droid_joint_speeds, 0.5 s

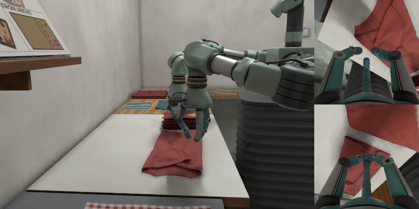R joints 104 2 -105 83 -102 92 51, 487 66 81, 0 0 -100, -100 0 0, 4, tips 0 -10 147, 8 5 146, -8 5 146. L joints 79 77 -65 116 -133 128 -19, 387 423 113, 2 0 -100, 98 -20 2, 24, tips 0 20 146, 18 -10 146, -17 -10 146. Torso joints 249. Base. Camera 326 1217 368, 21 -96 -20, -98 -22 -2

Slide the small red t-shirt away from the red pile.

[0.04, 0.08, 0.04, 0.26, -0.02, 0.00, 0.23, 0.97, 0.000, 0.000, 0.000, 0.000, 0.000, 0.000, 0.000, 0.000, 0.000, 0.09, -0.03, -0.05, -0.16, -0.04, 0.11, -0.21, 0.83, 0.000, 0.000, 0.000, 0.000, 0.000, 0.000, 0.000, 0.000, 0.000, 0.000, 0.000, 0.000, 0.000]
